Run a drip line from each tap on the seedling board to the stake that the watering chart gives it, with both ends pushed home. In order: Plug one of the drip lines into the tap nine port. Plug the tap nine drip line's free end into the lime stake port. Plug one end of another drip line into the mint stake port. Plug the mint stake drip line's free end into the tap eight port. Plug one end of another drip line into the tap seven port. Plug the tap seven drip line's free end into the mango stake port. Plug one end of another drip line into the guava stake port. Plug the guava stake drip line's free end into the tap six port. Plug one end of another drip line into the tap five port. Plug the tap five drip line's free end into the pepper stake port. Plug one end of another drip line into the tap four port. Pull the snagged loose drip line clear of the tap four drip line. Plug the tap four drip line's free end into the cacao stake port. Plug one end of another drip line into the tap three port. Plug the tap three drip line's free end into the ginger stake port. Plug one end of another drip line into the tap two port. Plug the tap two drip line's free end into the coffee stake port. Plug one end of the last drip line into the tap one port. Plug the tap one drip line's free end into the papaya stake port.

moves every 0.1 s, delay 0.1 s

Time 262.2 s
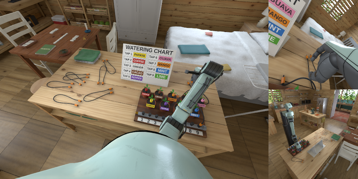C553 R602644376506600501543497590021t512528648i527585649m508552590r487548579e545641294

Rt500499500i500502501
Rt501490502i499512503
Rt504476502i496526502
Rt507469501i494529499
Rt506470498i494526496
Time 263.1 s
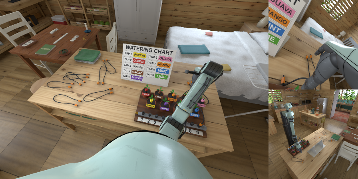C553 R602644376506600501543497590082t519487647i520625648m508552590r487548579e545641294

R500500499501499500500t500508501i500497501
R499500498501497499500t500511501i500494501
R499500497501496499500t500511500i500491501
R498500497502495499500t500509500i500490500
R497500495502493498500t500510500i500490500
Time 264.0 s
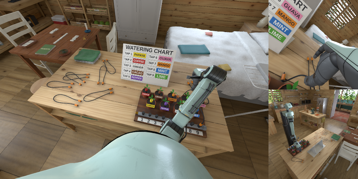C553 R601644373509599507528491596049t520510649i520605650m508552590r487548579e545644290

R497499494503491498500t500510500i500489500
R498499494503491498500t500509500i500489500
R498499494503491499500t500509500i500489500
R498500494502491499500t500509500i500489500
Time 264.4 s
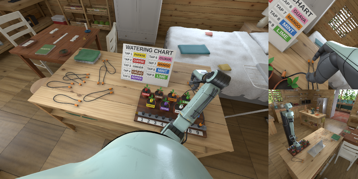C553 R600643371512598513514485598029t520523649i520591650m508552590r487548579e545646286

R497500494502491498500t500509500i501490500
R497500495503491498500t500502499i500496499
R497500495503491498500t501516496i502483496m500500497r500501498
R498500494503491498500t500500501i500498500m499500500r500500501
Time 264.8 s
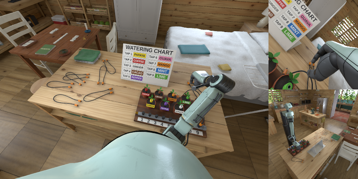C553 R599643368512597519499481598014t520533648i521579650m508552590r487548579e546647283

R498501494503492499500t500500501r500500501
R499504496502493499500t500505499i500496499m500500501r500499500
R499508498501495499500t500499500i500503501m500500501r500500501
R499509499501497500500r500500501
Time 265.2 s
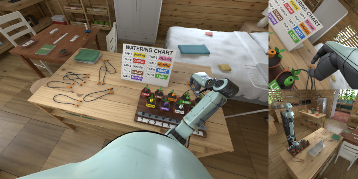C553 R598644367513596524487477596007t520537648i521574649m508552589r487548579e546648280

R500509500r500500501
R501509501
R501509501
R500509501
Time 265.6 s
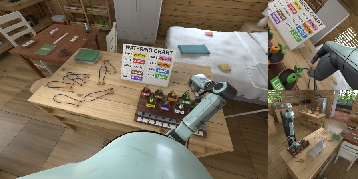C553 R598648367512596525484477596010t519535648i521577650m508552590r487548580e545649279

R500509501
R501509501
R501509501
R501507501
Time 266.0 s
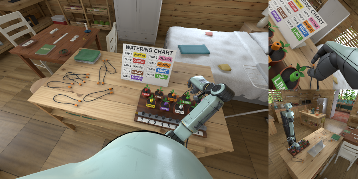C553 R598652367512596525484477596010t519535648i521577650m508552590r487548580e544650278

R500506501
R500505501
R500504500
R500502500
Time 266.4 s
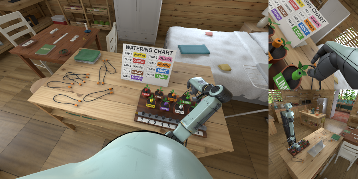C553 R598655367512596525484477596010t519535648i521577650m508552590r487548580e543651277

hold
hold
R500499500t500503500i500497500
R500498500t500505500i500495500
R499498499i500495500
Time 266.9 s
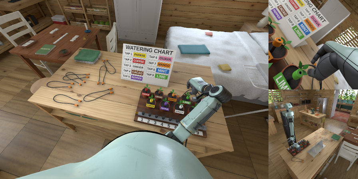C553 R598655367512596525484477596010t519535648i521577650m508552590r487548580e543651277

R499498499t500504500i500495500
Rt500503500i501495500
Rt500503500i501495500
Rt500504500i501495500
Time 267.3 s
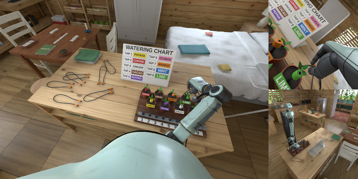C553 R598655367512596525484477596001t520541648i521570650m508552590r487548580e543651277

Rt500504500i500495500
Rt499504500i500495500
Rt500505500i501494499
Rt500506500i501493499
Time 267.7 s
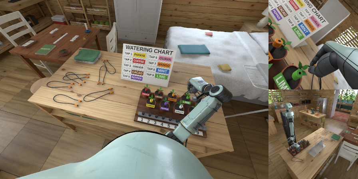C553 R598655367512596525484477596000t520544649i522565651m508552590r487548580e543651277

Rt500507499
Rt500506498m500500499r500500499
Rt501510497i502489497m500500497r500500497
Rt501514495i502485495m500499496r500500496
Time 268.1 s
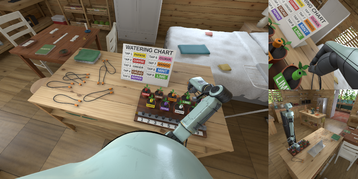C553 R598655367512596525484477596000t520545650i522564651m508552590r487548580e543651277

Rm500500496r500500496
Rm500500496r500500496
Rm501500496r500500497
Ri502487496r500500497
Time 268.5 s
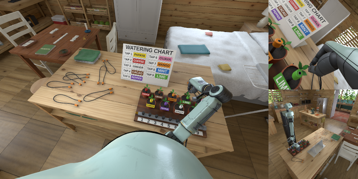C553 R598655367512596525484477596000t520544649i522563651m508552584r487548574e543651277

Rt500509497i501493498m501500500r500501500
Rt500500499i499504500m500500504r500500504
Rt500493499i498516501m499500507r500500507
Rt500492499i498514499
Ri499512498
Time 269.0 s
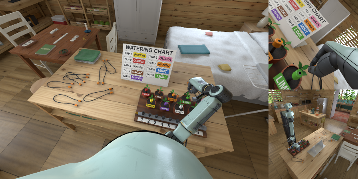C553 R598655367512596525484477596000t520542649i522567652m508552587r487548577e543651277

Rt500497500i500503499
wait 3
Rt500501500
hold
hold
R500501501
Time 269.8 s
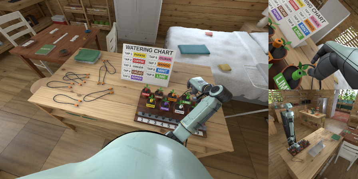C553 R598655367512596525484477596009t520536649i521576650m508552589r487548580e543651277

R500502501
R501503501
R501504500
R501504500
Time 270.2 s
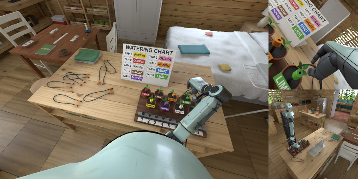C553 R598656368512596525484477596008t520537649i521576650m508552589r487548580e543651277

R501504501
R500504502
R500504501
R500503501
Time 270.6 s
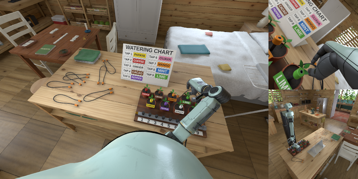C553 R599658368512596525484477596008t520537649i521576650m508552589r487548580e543651277

hold
R500501500
hold
hold
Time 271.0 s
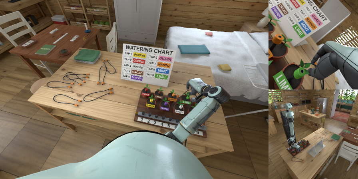C553 R599658368512596525484477596008t520537649i521576650m508552589r487548580e543652277

hold
Rt500503500i500497500
Rt500504500i500495500
Rt500504500i500495500
Rt500504500i501495500
Rt500504500i501495500
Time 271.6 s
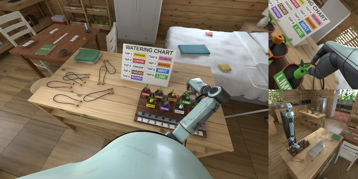C553 R599658368512596525484477596003t520540649i521572650m508552589r487548580e543652277

Rt500504500i501495500
Rt499504500i500495500
Rt499504500i500495500
Rt500504500i500496500
